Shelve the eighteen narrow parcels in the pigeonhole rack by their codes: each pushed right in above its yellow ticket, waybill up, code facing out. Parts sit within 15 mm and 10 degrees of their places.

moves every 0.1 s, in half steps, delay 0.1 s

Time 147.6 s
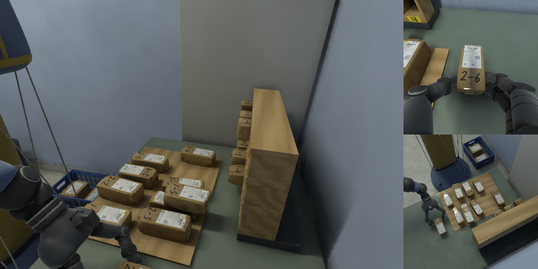C528 R462615312565574484477500403056t500460676i515539678m485539678e356477253

hold
Ri500502500
hold
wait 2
R496484503
R494468503
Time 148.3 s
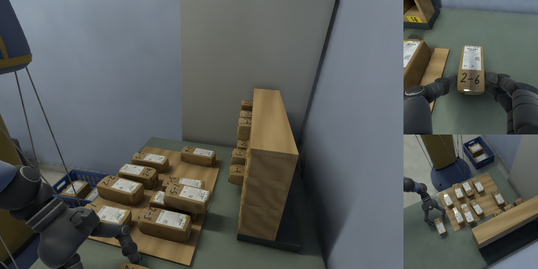C528 R461615312565574484477500403065t500455676i515543678m485543678e356477253

R493446505
R492432512
R497430529
R505438548e520474507
R512448567e544480520
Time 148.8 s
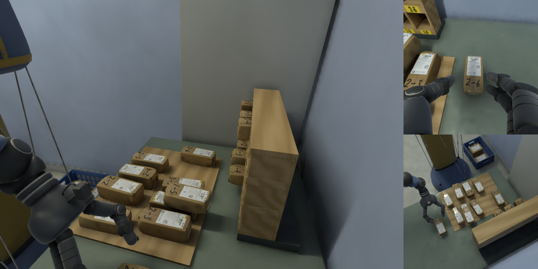C528 R460602315566574485477500403065t500455676i515543678m485543678e352472250

R521454578e560484527
R521466581e568494536
R524470583500502502500i500501500e575494543
R526480585501504504500
R530488586501504506500
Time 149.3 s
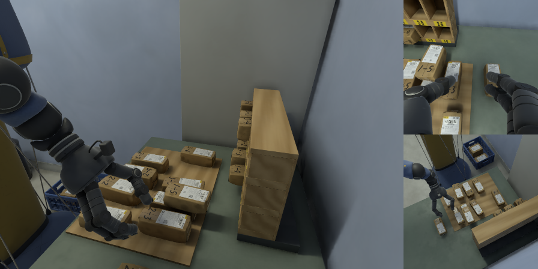C528 R466592335565575485477500403066t500455676i515543678m485543678e367468258

R531496588501504506500
R532496586501506506500t500499500m500501500
R532498582499506506500e588508577
R529498576499506506500e579506575
R524496561e555506557
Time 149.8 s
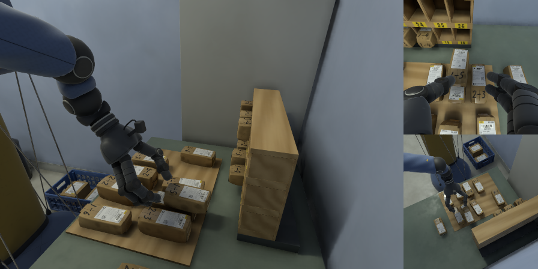C528 R474592357561578483473500404067t500454676i515544678m485544678e390470276

R514496540e531506537
R504498520500502500500
hold
hold
R502506502
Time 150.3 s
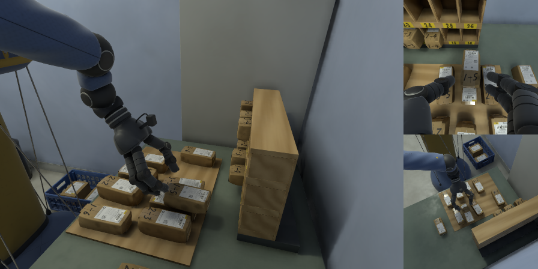C528 R477592364559579482471500404067t500454676i515544678m485544678e398471285

R506518501502500500500t500501500i500499500m500499500
R508530500504500499500
R508534499506500499500
R506532499
R508526499
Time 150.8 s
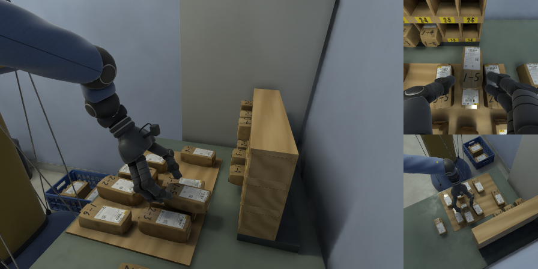C528 R479599363559579484470503404066t500455676i515543678m485543678e398474284

R506518501
R502514502
hold
R498500500
Rm500501500
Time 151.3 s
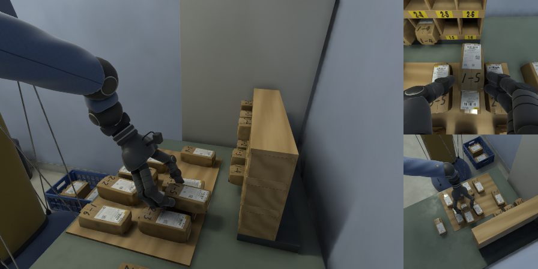C528 R481603363560579484471503404065t500455676i515543678m485543678e397477284

Rt500504500i500496500m500496500
Rt500511500i500489500m500490500
Rt500504500i500497500m500497500
Rt500510498i500492499m500491499
Rt500515496i500489498m500488498
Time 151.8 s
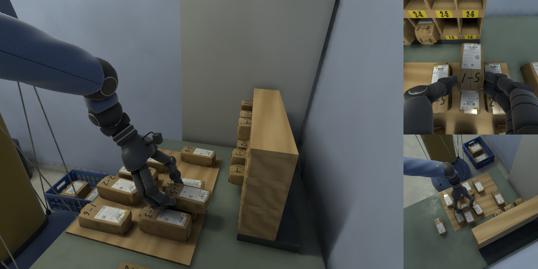C528 R481603363560579484471503404054t500461677i515537678m485538678e397477284

Rt500517496i500487498m500486498
Rt500517496i500486497m500485497
Rt500518496
hold
hold
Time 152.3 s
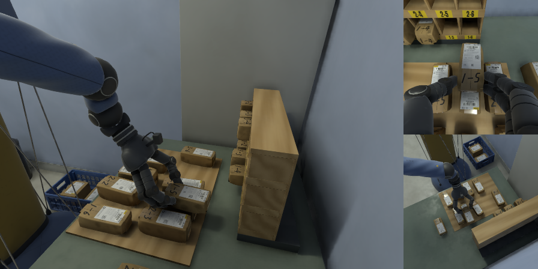C528 R481603363559579484471503404051t500462676i515536678m485537678e397477284

R503490504
R507484505500498500500
R520478510500496500500
R532478518500494500500
R546484528500490500500
R553494533500488500500
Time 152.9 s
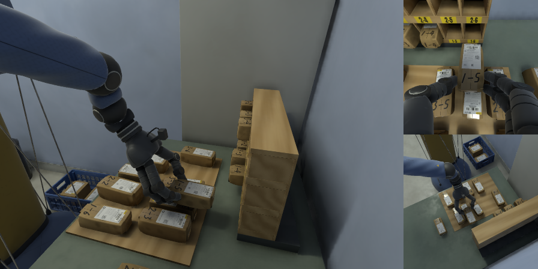C528 R485600364560579486473503404051t500463676i515536678m485537678e398475285

R558502536500486498500
R553504535500486498500e521500525
R539502525500488498500e516498519
R526498518502492500500
R510498508
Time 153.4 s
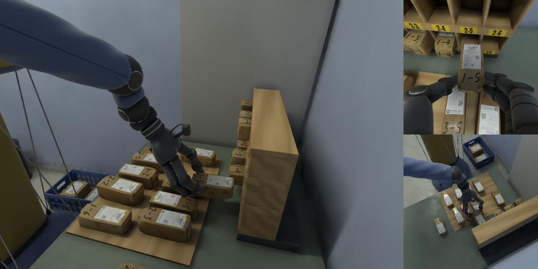C528 R499601372561579492484503401051t500463676i515536678m485537678e404475292

hold
R496498503500500498500
hold
hold
R506498501
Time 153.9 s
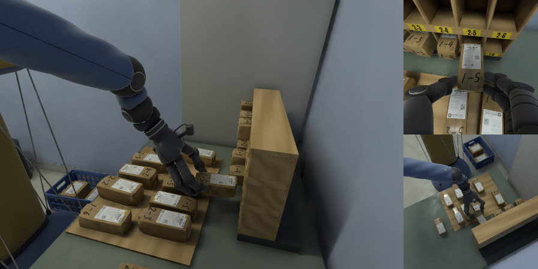C528 R500601373561579494486503401051t500463676i515536678m485537678e404475292

R516502501500500498500
R530502498
R538502499
R544498498
R544500496
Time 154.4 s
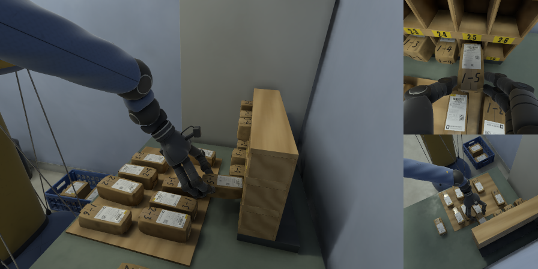C528 R506602372562578494486503401051t500463676i515536678m485537678e406476294

R544498494
R540500497
R534500498
R528502497
R520500498
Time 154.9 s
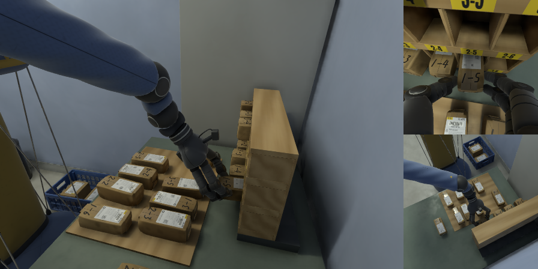C528 R517603371562579494486503401051t500463676i515536678m485537678e409477299

R512500500
R504500501
R500498502
hold
hold
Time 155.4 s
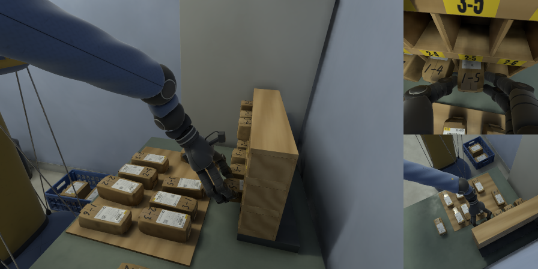C528 R521604370562578494486504401051t500463676i515536678m485537678e409478300

Rt500509498i500493499m500493499
R498496500t500499500i500499500m500499500
Rt500498500i500501500m500501500
Rt500498500i500503500m500503500
R487498505t500499500
R474498505
R458496506
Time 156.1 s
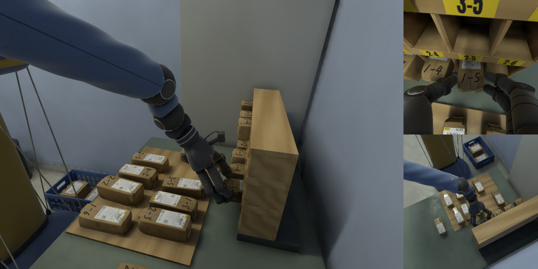C528 R520604370562578494486504401057t500460676i515539678m485539678e409477300

R450496507i500501500
R455498508t500499500
R465500509t500504500i500496500m500496500
R482500512498502500500t500503500i500498500m500498500
R495504517498506498500t500507499i500494499m500495499
